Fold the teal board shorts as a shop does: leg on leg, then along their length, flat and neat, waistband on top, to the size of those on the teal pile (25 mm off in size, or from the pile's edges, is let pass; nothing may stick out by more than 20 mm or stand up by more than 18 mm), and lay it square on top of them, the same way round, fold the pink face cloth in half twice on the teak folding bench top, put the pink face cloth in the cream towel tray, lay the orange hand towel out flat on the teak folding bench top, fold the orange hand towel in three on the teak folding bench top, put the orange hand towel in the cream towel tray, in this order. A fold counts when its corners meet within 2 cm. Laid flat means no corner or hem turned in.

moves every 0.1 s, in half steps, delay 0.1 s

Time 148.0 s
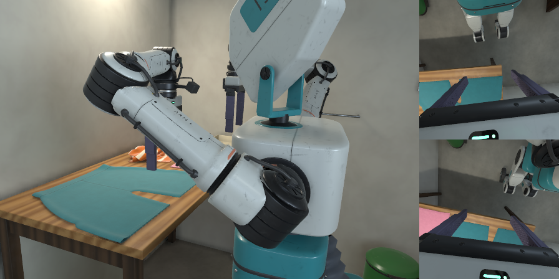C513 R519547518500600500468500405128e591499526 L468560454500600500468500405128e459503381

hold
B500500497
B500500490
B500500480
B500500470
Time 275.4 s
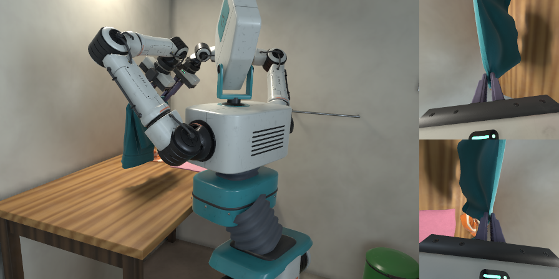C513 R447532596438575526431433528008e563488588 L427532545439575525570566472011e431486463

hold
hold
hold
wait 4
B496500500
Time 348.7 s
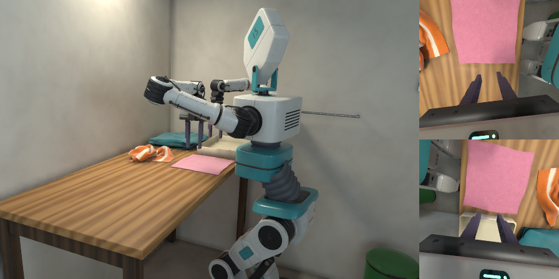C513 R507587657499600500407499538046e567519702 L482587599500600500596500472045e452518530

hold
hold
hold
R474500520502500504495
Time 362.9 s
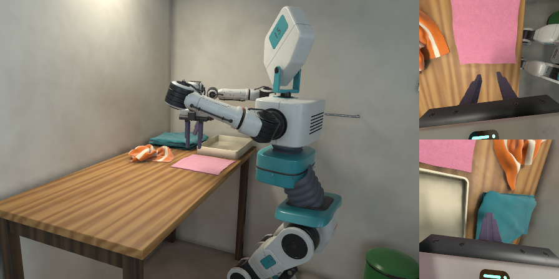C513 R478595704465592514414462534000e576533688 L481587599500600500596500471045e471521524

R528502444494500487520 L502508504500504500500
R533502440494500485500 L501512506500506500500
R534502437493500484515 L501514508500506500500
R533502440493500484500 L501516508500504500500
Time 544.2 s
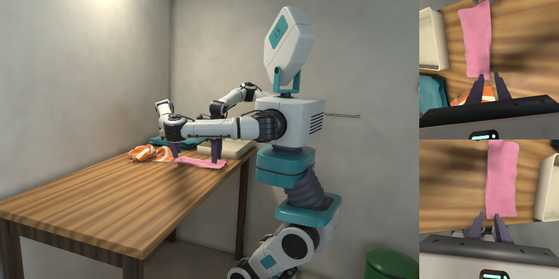C513 R508604608502596527548475584031e545526653 L460603624522592532478536409030e468552531

R501498523492526508503 L505496496495476493504
R500498524491528508500 L507496495495474493500
R500496526490528507504 L508494494492472492503
R499496529490530507500 L511494495492472492500
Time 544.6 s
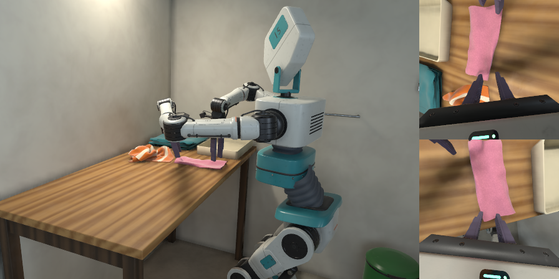C513 R508604614501598519567485572041e549526661 L462602623520593531500532405040e468551530

R497498528490530507500 L511496495492470492504
R497498523492526506500 L512496493492468492500
R497498519493520503503 L514496492492468492504
R498498516493516503500 L514496492492468492500
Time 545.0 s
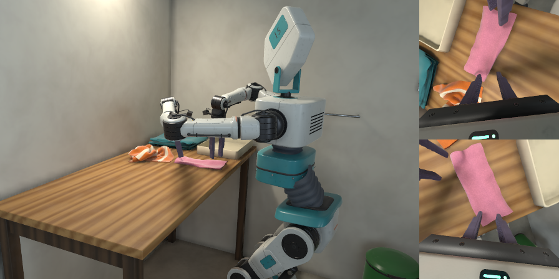C513 R508603619499599513581493559041e555527669 L464601622518594530522526406044e467550529

R498498516495516502500 L514498492492468491504
R498498516495518502500 L516498491492466491500
R496500515493518503504 L518498490492466492504
R496500517493518503500 L518496492492468492500
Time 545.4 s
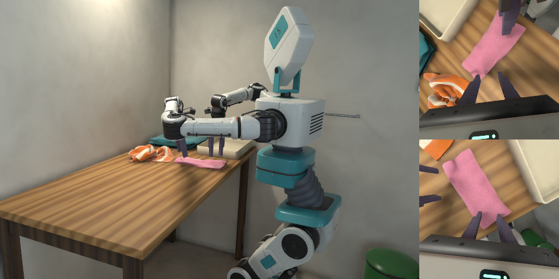C513 R507603623498600507589498546048e559528673 L468601620516594529550518415056e467549527

R496498517495516502500 L518496492492468492503
R496498517495516502500 L518498490493468494500
R496498517494518501504 L519498489493468494504e499486492
R496498517494518501500 L520498491495470493500
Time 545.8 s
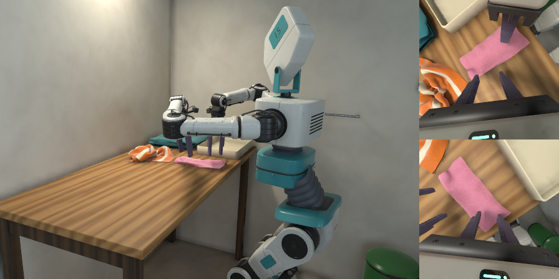C513 R506602627497600502594502534052e562529677 L472600617513595527570511429063e467548525

R495498518495518502500 L518498492495472493503
R495498518495518502500 L516498491495472493500
R495500518492516501504 L516498491495474493500
R495500518492516501500 L516498491496476495500
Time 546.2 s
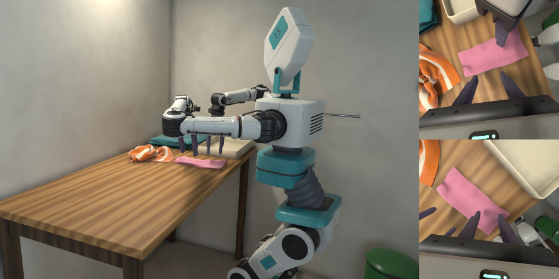C513 R506602631496600498598504520056e566530680 L476600616512596527584504447066e467546524

R495500518494518501504e514500511 L516498493496480495504
R493498523491524500500e516500513 L515498494496482495500
R490500528489528500503e520506515 L510500493497484497500
R490500533487530501500e520510515 L505500498
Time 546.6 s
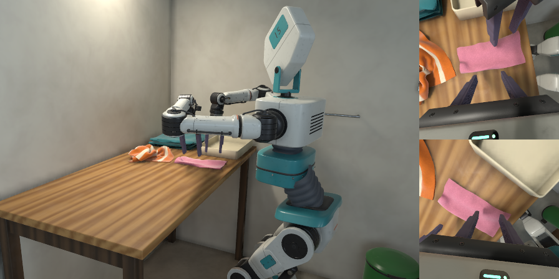C513 R504602635495600493600505507060e569531683 L479599614511596526591500459070e467545523

R489498531487530499503 L502498499500498500500
R489500529488528498500 L500500500
R490500526488526498500
R490500526490524498500
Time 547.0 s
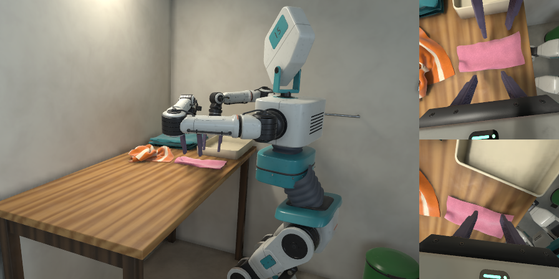C513 R502602642493598484598504481066e574533686 L480599614510596526593500463070e467545522

R491500524490522498504
R492500521492518497500
R493500518493516499500
hold
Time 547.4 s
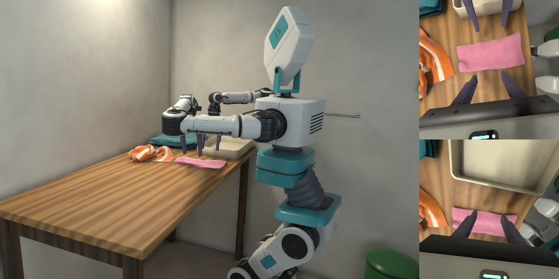C513 R500602647492597478594500465070e576535688 L480599614510596525593500463070e467545522

R499500503
hold
hold
R500500500498500501500
R499502498494500501504
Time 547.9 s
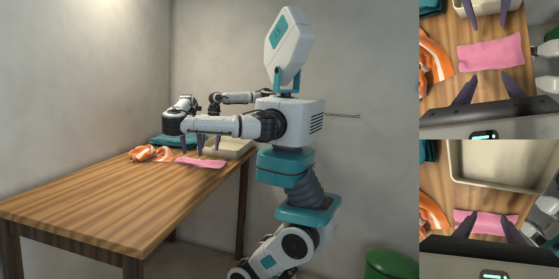C513 R499602648491597477593500463070e577536688 L480599614510596525593500463070e467545522

R498506496488500503500
R496508495484500507508
R495510493476500510500
R495510493472500510505
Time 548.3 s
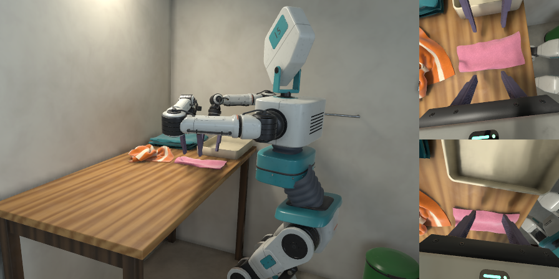C513 R499603647487593467593500463078e579539690 L480599614510596526593500463070e467545522

R495512493472500510500
R495512493471502513504
R495510493471502513500
R495510493473500512500
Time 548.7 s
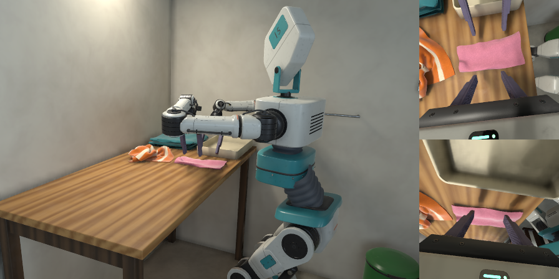C513 R498606646479582447593500463087e585547693 L480599614510596526593500463070e467545522

R494508496476500510500
R495506498482500508503
R498504496486500504500
R498502496490500502500
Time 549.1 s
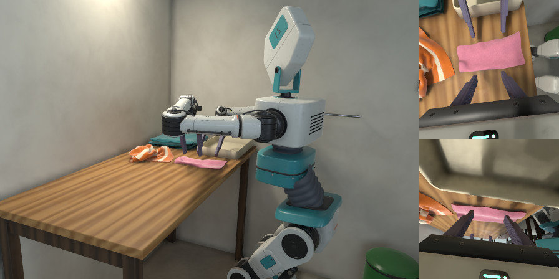C513 R496607645474571434593500463090e589555693 L480599614510596525593500463070e467545522

hold
hold
hold
hold
R502500499503500501500 L500500500500502500500
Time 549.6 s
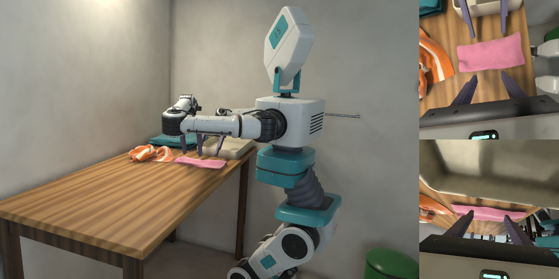C513 R496607645473568432593499463090e589557693 L480599614510596525593500463070e467545522

R505498498505496502496 L498500501500506500497
R507494495510494502500 L496500500501512502500
R508492492514492503491 L494500501502518504500
R511490491519488503500 L492500501501524506500
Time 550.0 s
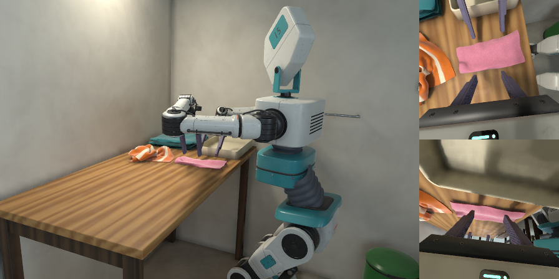C513 R497607644474571434594502465086e590555693 L479599614511596525591501458070e467545523

R513490490523484503494 L490500502501528506500
R512488488525484502500 L489500500502530505493
R511488486525484502495 L489502500502532505489
R511490486526484504500 L488502503501532508500
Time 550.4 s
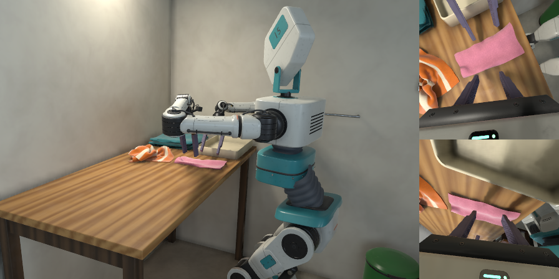C513 R500604642479580445597509476075e588550693 L477599614512596524580505440060e467546524

R511492486526484504494 L488500503501532508497
R511492486524484505500 L488500503501530508500
R510494487523484503495 L490500502502530505496
R510498487523482503500 L488500503502530505500
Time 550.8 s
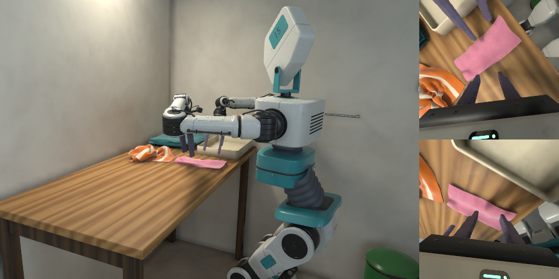C513 R503602638482590461598516493058e585544693 L474599615512597522560510421049e467546525

R508500483523480503497 L488502503501530506500
R510500483520476500500 L489502505501526506500
R510500483517474499496 L489502505502522504496
R510502483515472500500 L489500505502520504500
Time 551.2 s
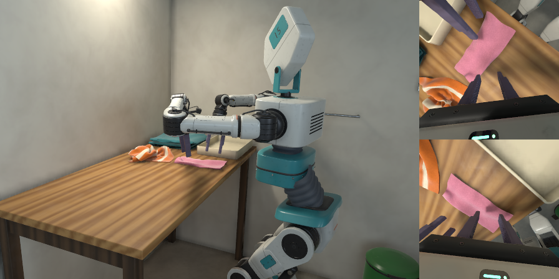C513 R505602635487595473598517512051e580539690 L472600616513597520541513410045e467546528

R509502481515472500497 L490500507502520504497
R507500482514472498500 L489502509502522504500
R507500482514472498496e469480479 L489504509501522502500
R507502482517472499500 L489502509499520503500
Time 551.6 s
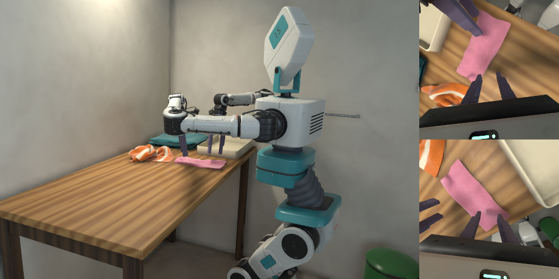C513 R506602631492598482593514535044e574537687 L469600617514597519525515404042e468546530

R506500480515470500496 L491502508500520504495
R506502480515472500500 L491502510502522504500
R504502479515472500497 L490504511502522504500
R504500479517472499500 L490504511502520504500
